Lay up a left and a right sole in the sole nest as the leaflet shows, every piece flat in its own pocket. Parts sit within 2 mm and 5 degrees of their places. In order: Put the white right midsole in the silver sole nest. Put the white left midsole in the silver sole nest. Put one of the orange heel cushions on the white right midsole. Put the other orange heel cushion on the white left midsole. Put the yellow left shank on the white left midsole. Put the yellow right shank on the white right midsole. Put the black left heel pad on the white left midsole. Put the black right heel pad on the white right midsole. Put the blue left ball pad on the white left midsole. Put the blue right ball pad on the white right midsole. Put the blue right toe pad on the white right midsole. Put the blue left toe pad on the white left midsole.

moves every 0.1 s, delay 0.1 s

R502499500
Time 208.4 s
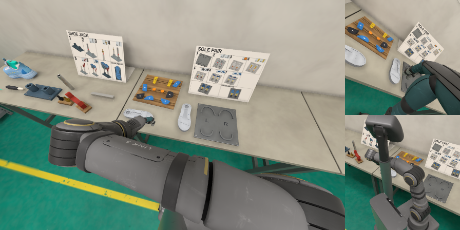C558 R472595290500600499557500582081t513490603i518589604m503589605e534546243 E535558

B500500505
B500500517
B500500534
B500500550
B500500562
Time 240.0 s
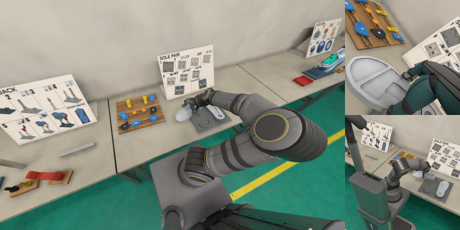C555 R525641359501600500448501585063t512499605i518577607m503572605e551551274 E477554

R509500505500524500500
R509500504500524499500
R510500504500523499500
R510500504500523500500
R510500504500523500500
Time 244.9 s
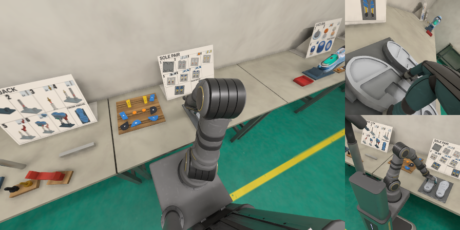C555 R544654364498599512592497540062t512500605i517576608m504573606e525549295 E477554

R500503500503499501500
R500502500503500501500
R500502500
R500501501501500500500
Rt503533498i501488501m499488498
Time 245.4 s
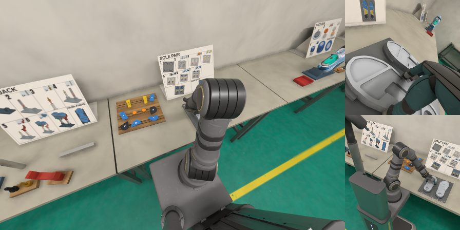C555 R544655364496599516592497540062t512500605i517576608m504573606e525549295 E477554

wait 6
Rt502523500i500492501m500491499
Rt500507501i500498501m500497500
Rt500499500i500501500m500501500
Rt500499500i500502500m500501500
Rt500499501m500502500
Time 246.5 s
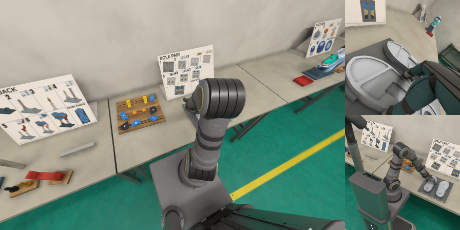C555 R544656364497599516592496540067t512497605i518578607m503574606e525549295 E477554

Rt500499500m500503500
Rt500495499i500503499m500508500
Rt500494498i500508498m500514499
Ri500511497m501512499
hold
hold
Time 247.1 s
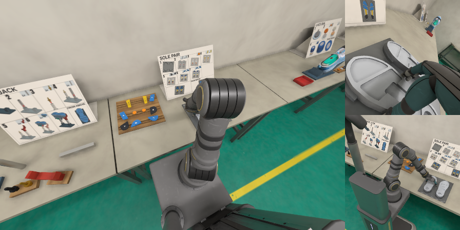C555 R544656364497599516592496540081t512491603i518586605m503588605e525549295 E477554

hold
hold
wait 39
R501488500497500500500
R501475499494499499500
R496462500490495498500
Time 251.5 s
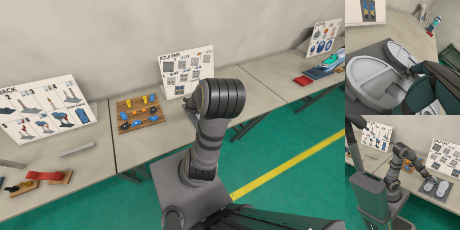C555 R544654364497599515592497540081t512490603i518589604m504589605e524548292 E477554

R490460501488491497500
R487469503489489498500
R488481503492490498500
hold
R497497502498497499500
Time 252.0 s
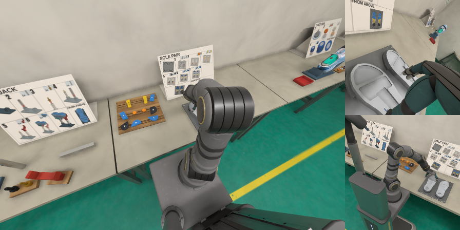C555 R540640364499600500586500551081t512490603i518589604m504589605e523546285 E477554

R499500501
hold
hold
hold
Ri499500500m500497500
Ri498500500m500480498
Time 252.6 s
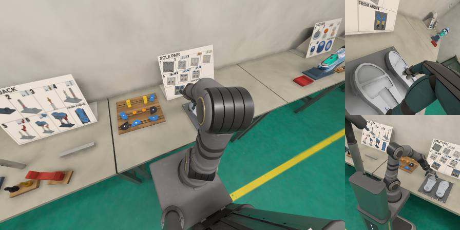C555 R539640364500600499585500553081t512490603i518589604m504589605e523546285 E477554

Ri496500500m500457484
Ri496500500m501454463
Rm502471463
Rm501490477
hold
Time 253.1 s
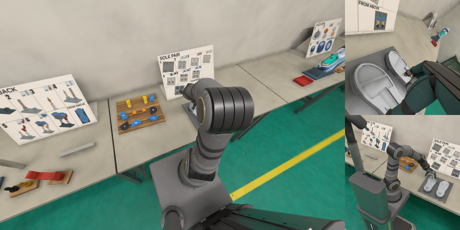C555 R539640364500600499585500553061t512490603i513588604m505538569e523546285 E477554

Rm500499496
hold
hold
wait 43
R489499501500498500500t500511501i499494501
R476499501500496500500t500516501i499489501
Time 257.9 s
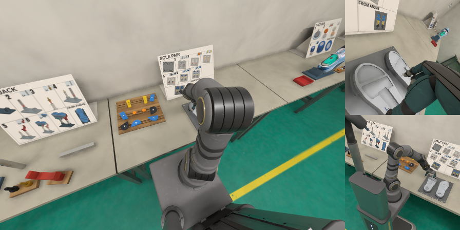C555 R539640364500600499585500553059t512490603i513588604m505537563e523546285 E477554

R459498502500494500500t500516501i500488501
R449498502500492500500t500507500i500492499
R444499502500491500500t500506500i500492499
R443500502500490501500t501510500i501495500m500500499
R442500503500490501500t500502500i500499500
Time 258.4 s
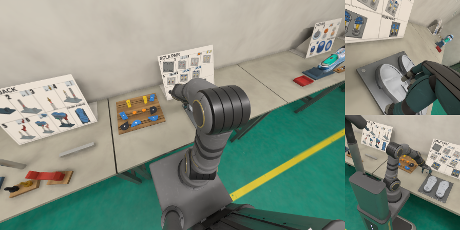C555 R520640365500600500579500561033t513508604i512571605m505537563e521547286 E477554

R442499505500489501500t500503500i500495500
R441499506500489500500t501512498i501485498m500500498
R441500507500488500500t500502500i500497500m501500500
R442501507500488500500t500496500i500504500m500500501
R443502508500487501500
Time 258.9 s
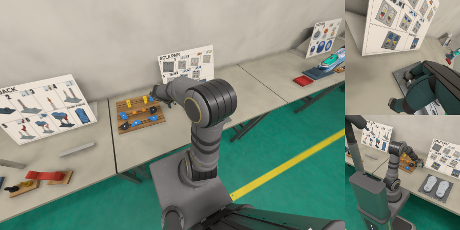C555 R494639367501600500568500574020t513517604i513563605m505537561e516549294 E477554

R444502509500487501500
R444503510500486501500e488513525
R445505509500486500500
R445507507500487501500
R445510504500488501500
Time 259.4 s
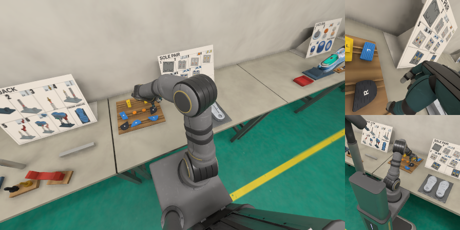C555 R469641371501600499551500586029t513511604i513568605m505537563e510554305 E477554

R447513503500489501500
R458516502500492500500
R472516501500495500500
R487511500
hold
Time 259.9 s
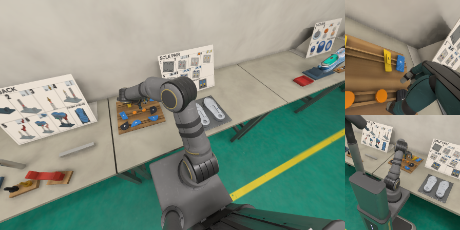C555 R450647371501600499540501592029t513511604i513568605m505537563e502562312 E477554

R500501500
hold
hold
R500505500t500501500i500499500
R500510499t500506500i500495500m500500499
R500515499t500503500i500498500m501500500
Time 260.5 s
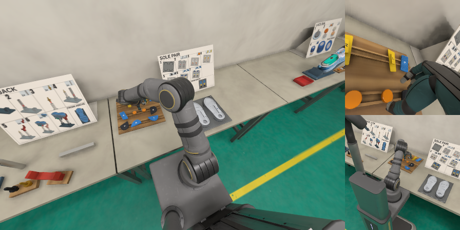C555 R450649371500600499540501592029t513511604i513568605m505537563e501562312 E477554

R500515499t500502500i500498500
R500513500501500501500t500506500i500494500m500500498
R500510500t500501500i500498500m499500500
R500507500t500505500i500495500m500500499
R500504500t500498500i500502500m500500501
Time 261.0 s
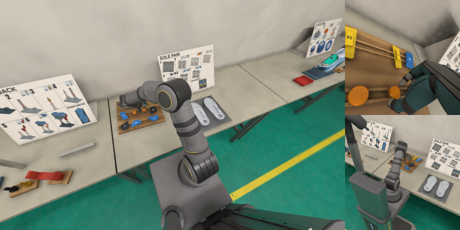C555 R449654371500600500539500592020t513517604i513562605m505537561e499564313 E477554

hold
hold
hold
Rt500505500i500495500
Ri500495500
hold
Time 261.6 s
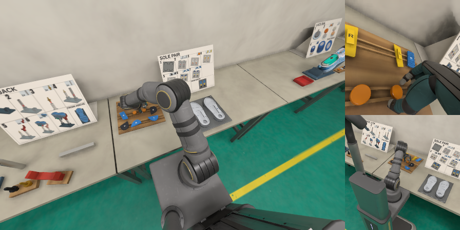C555 R449655371500600500539500592019t513517604i513561605m505537562e499564314 E477554

Rt500504500i500496500
Ri500496500
Rt500503500i500496500
Rt500499500i500499500
Rt500504499i500496499m500500499
Rt500506498i501494498m500500497
Rt500506499
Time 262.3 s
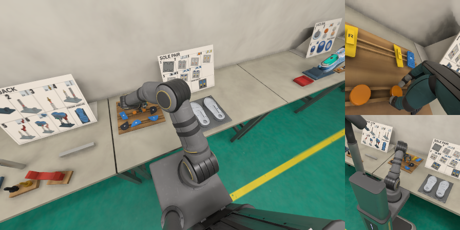C555 R449655371500600500539500592013t513521604i513556605m505537562e499564314 E477554

Rt500506499i500494499m500500497
Ri500494499m500500497
hold
Rt500506499m500500497
hold
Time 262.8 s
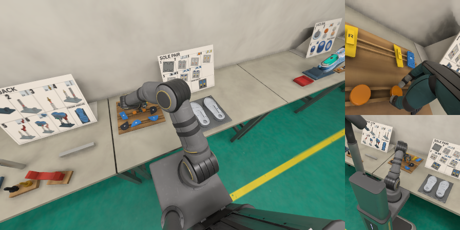C555 R449655371500600500539500592012t513522604i513556605m505537556e499564314 E477554

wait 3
R501500500
hold
hold
R501498500
R501496500
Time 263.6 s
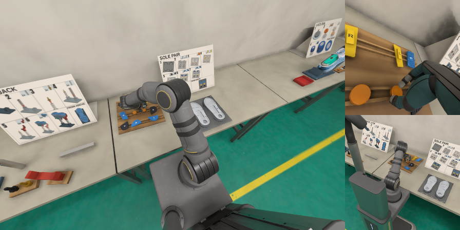C555 R449655371500600500539500592012t513522604i513556605m505537555e499564313 E477554

R501494501
R501493501t500506499i501494499m500501499
R500492501
R500492500
Rt500502500i500498500m500500501
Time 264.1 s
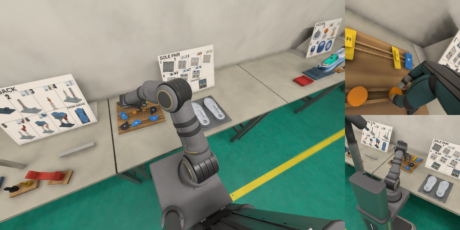C555 R449652371500600500539500592008t513525604i513552605m505538554e500563312 E477554

Rm500499502
Rt501504499i500497499
Ri500496499m500500502
hold
hold
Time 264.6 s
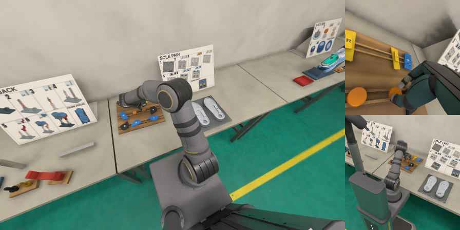C555 R449652371500600500539500592007t513525604i513553605m505537557e500563312 E477554

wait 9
R508496499499502500500
R517492498499504499500
R527489496499506499500
R534489495499508499500
R538491495500509500500
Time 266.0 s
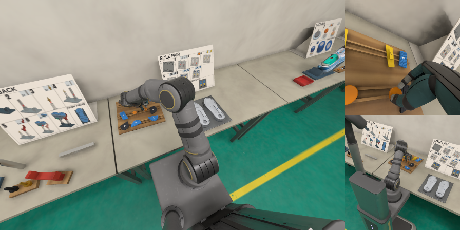C555 R455649370500600499544501590007t513525604i513552605m505537557e504559309 E477554

R540494495500509500500e518486488
R541496495500508500500
R542497495499508499500t500505499i501495499
R541498496499508499500t500506499m500500499
R541498496500508499500t500507499i501494499
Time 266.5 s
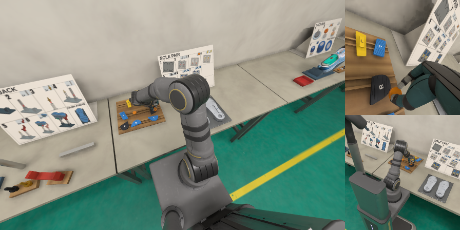C555 R473647367500600499555501583007t513525604i513552605m505537557e511553303 E477554

R541498497500507500500i501494498m500500498
R542498497500507500500t501508498i501493498
R542499497499507500500
R542499496499507500500
R541500496500507500500
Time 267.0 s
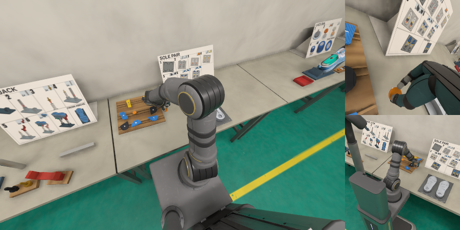C555 R491646366500600499564501577007t512525605i513551605m506537555e516550296 E477554

R541499497500507499500
R541499497500507499500
R540499498500507500500
R541500497500507500500t501507498i500495499
R540500497500507500500t501506498i500496499
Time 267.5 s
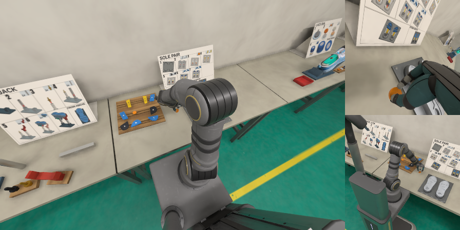C555 R509646364500600499572501570007t513525605i513552605m506537555e520548290 E477554

R540500496500507499500i500497499m500500501
R539500496500507500500t501505499
R540500496500507500500m500500502
R540500496500507501500
R541500495500507501500
